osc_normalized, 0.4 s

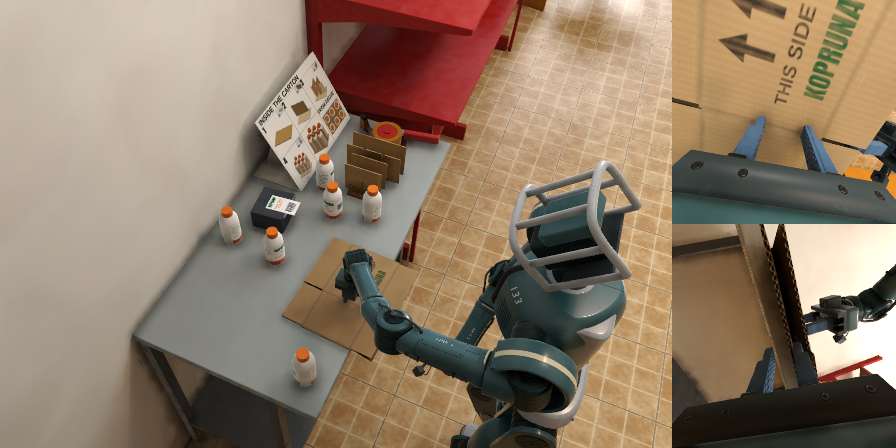R 414 -12 837, 97 -9 23, -23 2 97, 25. L 528 -30 884, 0 0 -100, -100 3 0, 49. Base. Camera 194 862 2432, 25 -57 -78, -92 -39 -1

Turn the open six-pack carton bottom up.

[0.019, -0.074, 0.002, -0.014, -0.087, 0.005, 0.56, 0.000, 0.000, 0.000, 0.000, 0.000, 0.000, 0.10, 0.000, 0.000, 0.000]
